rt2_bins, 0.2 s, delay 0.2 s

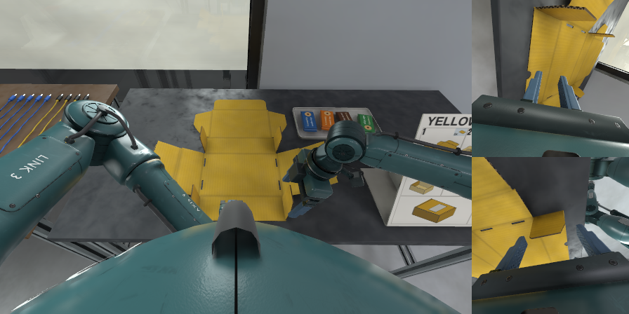R 362 -139 83, 0 28 -96, -100 0 0, 90. L 323 10 72, 73 1 -69, 69 -1 73, 30. Base. Head 0 52. Camera 105 0 564, 62 0 -78, 0 -100 0

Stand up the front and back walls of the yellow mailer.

0 128 128 125 128 128 128 125 128 128 128 128 128 128 185 128 128 128 128 128
